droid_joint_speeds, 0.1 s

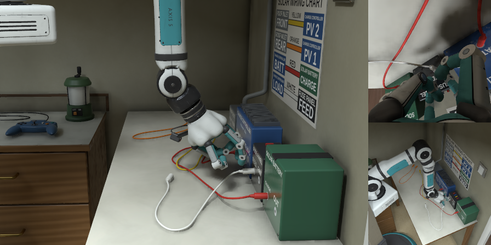R joints 27 62 116 -4 -34 0, 534 -229 66, 53 -22 -82, 75 -32 57, 40, tips 0 28 100, 26 -8 108, 17 22 147, -17 23 147, -25 -8 109. Torso joints 880. Base. Camera -28 -1052 456, 45 85 -28, 89 -46 0

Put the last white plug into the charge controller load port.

[0.20, -0.20, 0.34, -0.82, -0.14, -0.06, 0.75, 0.000, 0.000, 0.000, 0.000, 0.000, 0.000, 0.000, 0.000, 0.000, 0.000, 0.000, 0.000, 0.000, 0.000, 0.000, 0.000, 0.000, 0.000, 0.00]
